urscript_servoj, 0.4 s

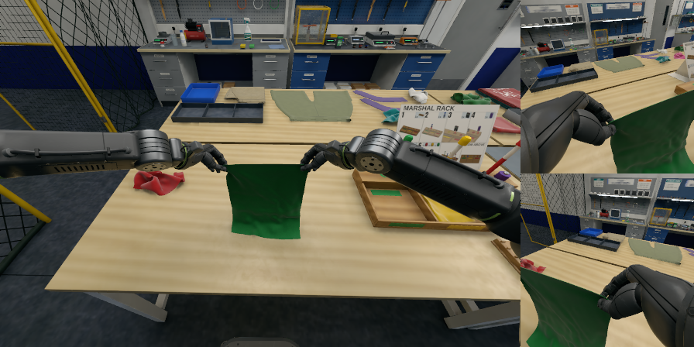R joints 67 58 -67 117 63 -52 73, 533 -126 260, 0 58 -82, 100 -1 0, 0, tips 15 36 103, 17 48 105, 3 47 104, -10 44 102, -23 45 92. L joints 115 52 -126 116 62 -27 96, 532 106 257, -1 -57 -82, -100 1 1, 0, tips 14 -38 102, 18 -48 105, 3 -47 104, -11 -43 102, -23 -45 92. Torso joints 763. Base. Head 0 45. Camera 135 0 636, 71 0 -71, 0 -100 0
servoj([1.1777, 1.0208, -1.1773, 2.0379, 1.1006, -0.8992, 1.2785]) # right
rq_move(255) # right
set_thumb([0.015, 0.036, 0.103]) # right
set_index([0.017, 0.048, 0.105]) # right
set_middle([0.003, 0.047, 0.104]) # right
set_ring([-0.010, 0.044, 0.102]) # right
set_little([-0.023, 0.045, 0.092]) # right
servoj([2.0086, 0.8994, -2.1983, 2.0291, 1.0762, -0.4699, 1.6697]) # left
rq_move(255) # left
set_thumb([0.014, -0.038, 0.102]) # left
set_index([0.018, -0.048, 0.105]) # left
set_middle([0.003, -0.047, 0.104]) # left
set_ring([-0.011, -0.043, 0.102]) # left
set_little([-0.023, -0.045, 0.092]) # left
set_torso([0.763])
set_base([0.000, 0.000, 0.0000])
set_head([-0.0007, 0.7855])

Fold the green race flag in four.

servoj([1.1559, 0.9219, -1.2349, 1.8250, 1.0953, -0.7920, 1.1739]) # right
set_thumb([0.014, 0.043, 0.101]) # right
set_index([0.017, 0.043, 0.103]) # right
set_middle([0.003, 0.046, 0.104]) # right
servoj([1.8575, 0.8001, -2.1639, 1.8066, 1.1079, -0.3747, 1.5780]) # left
set_thumb([0.014, -0.043, 0.100]) # left
set_index([0.017, -0.042, 0.103]) # left
set_middle([0.004, -0.047, 0.104]) # left
set_little([-0.023, -0.046, 0.092]) # left
set_base([0.000, 0.000, -0.0002])
